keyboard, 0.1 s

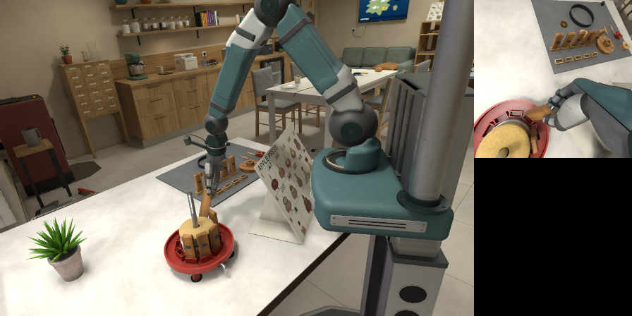R -136 488 809, -20 81 -55, 8 58 81, 8, tips 16 36 124, 24 59 125, 6 59 125. Base. Camera 656, -4 42 91, 100 9 0

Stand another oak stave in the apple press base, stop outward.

> f2 s1 x8
